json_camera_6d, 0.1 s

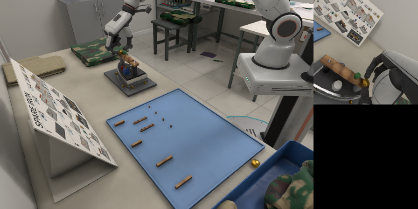R -181 -257 1023, 2 79 61, -81 37 -45, 14, tips 22 41 154, 28 90 157, 9 63 98, -14 59 88, -31 58 79. Base. Camera 551, -2 -79 -61
{"arm": {"position": [-0.181, -0.257, 1.023], "rotation": [0.585, 0.487, -0.649, -0.811, 0.373, -0.452], "gripper": 0.014, "thumb": [0.022, 0.041, 0.154], "index": [0.028, 0.090, 0.157], "middle": [0.009, 0.063, 0.098], "ring": [-0.014, 0.059, 0.088], "little": [-0.031, 0.058, 0.079]}, "base": [0.000, 0.000, 0.000]}

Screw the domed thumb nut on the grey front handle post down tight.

{"arm": {"position": [-0.182, -0.257, 1.023], "rotation": [0.585, 0.487, -0.648, -0.811, 0.372, -0.452], "gripper": 0.007, "thumb": [0.008, 0.047, 0.154], "index": [0.042, 0.084, 0.157], "middle": [0.009, 0.063, 0.099], "ring": [-0.014, 0.059, 0.087], "little": [-0.030, 0.058, 0.080]}, "base": [0.000, 0.000, 0.000]}
